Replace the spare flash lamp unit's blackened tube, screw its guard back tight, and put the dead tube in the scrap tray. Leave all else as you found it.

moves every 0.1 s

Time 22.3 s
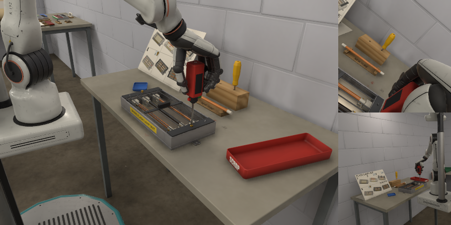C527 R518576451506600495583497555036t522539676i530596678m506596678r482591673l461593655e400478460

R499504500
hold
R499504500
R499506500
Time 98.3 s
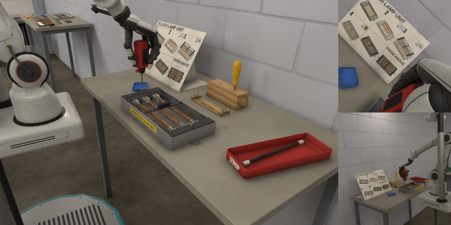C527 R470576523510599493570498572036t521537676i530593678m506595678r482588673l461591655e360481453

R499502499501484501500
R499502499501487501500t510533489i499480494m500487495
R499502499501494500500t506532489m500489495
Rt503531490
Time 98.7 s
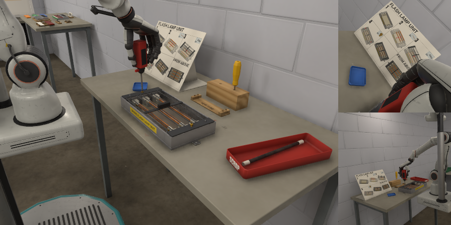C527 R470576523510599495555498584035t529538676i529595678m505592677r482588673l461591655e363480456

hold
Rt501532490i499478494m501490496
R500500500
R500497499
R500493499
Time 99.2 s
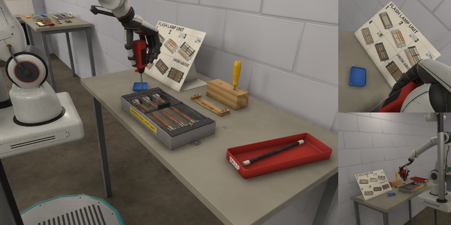C527 R470576523510599496555498583035t528538676i528595678m505593678r482588673l461591655e363480456

R501487500t500531491i500478494
R504483496500504500500t499530491i500479494
R509487486500510500500m501490496
R514491478500514500500t499529491i500480494
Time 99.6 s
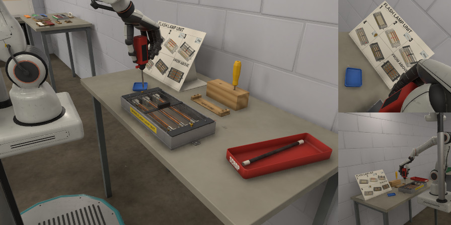C527 R472571520510599495561498579035t527537677i529595678m505593678r482588673l461591655e360481456

R517491475500517500500t498529491
R520491471500518500500
R522491467499517500500
R525493462499515499500
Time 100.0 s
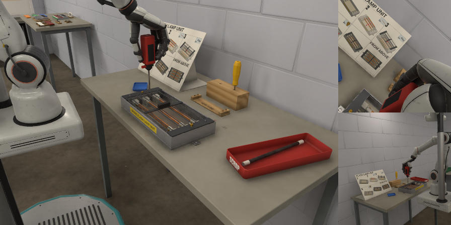C527 R480568508508600494579498561036t525537676i529595678m506593678r482588673l461591655e358481458

R527495458499510499500
R529497454t499528492
R530498453498501500500
R530500454
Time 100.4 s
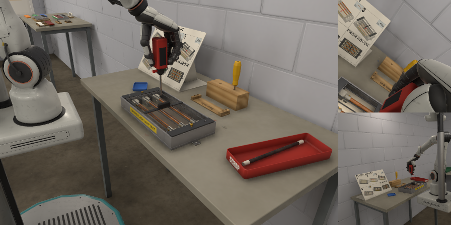C527 R493566489507599493585498553036t524537677i529594678m506593678r482588673l461591655e366479465

R529501454
R528501455t499529492i500482495
R530501454
R529501456
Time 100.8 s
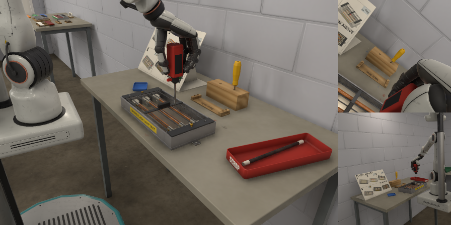C527 R506567469507599493584498553036t523536677i530593678m506593678r482588673l461591655e381477466

R527502457
R523502462
R517501472t500529491i499484495m500490496
R510500484
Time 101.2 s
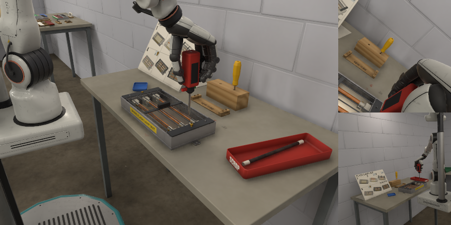C527 R516568453507600493585498553036t522536677i530593678m506594678r482588673l461591655e395477462

R504499494
Rt501530491i499483495m501489495
hold
hold
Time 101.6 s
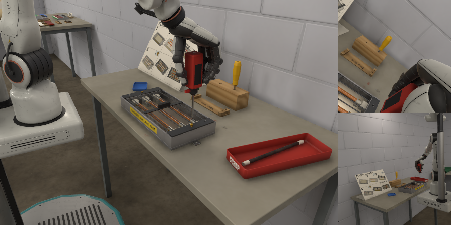C527 R518569451507599492585498553036t521537677i529593678m506594678r482588673l461591655e396478462

R499498500t502531491i500482495m500488496
Rt502532490i500481494
hold
hold
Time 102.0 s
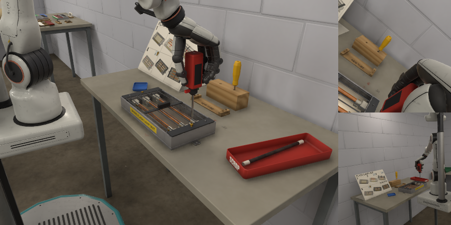C527 R518568451507599492585498553036t521537677i530593678m506594678r482588673l461591655e396478462

R499498501
hold
hold
hold
R500508501500500501500
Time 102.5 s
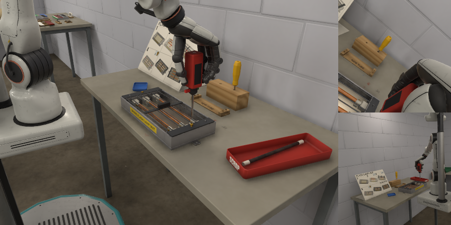C527 R518569451507599492585498553036t521537677i530593678m506594678r482588673l461591655e396478462

R501516502
R501515502501500501500
R500507501t502531491i499482495
R499505500
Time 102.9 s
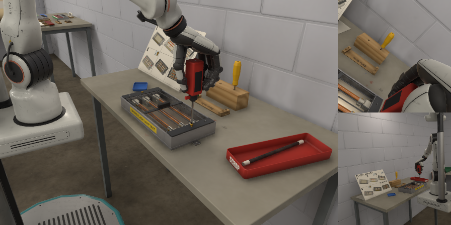C527 R518575452506600493585499553036t521537677i530593678m506594678r482588673l461591655e399478461

R499505500
hold
hold
hold
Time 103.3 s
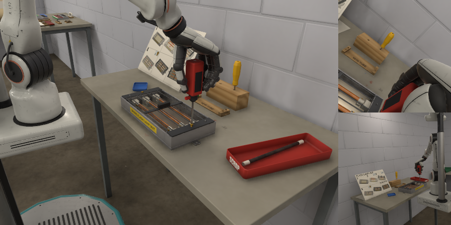C527 R518575452506600493585499553036t521537677i530594678m506594678r482588673l461591655e399478461

hold
R499504501
R499505501
R498506500
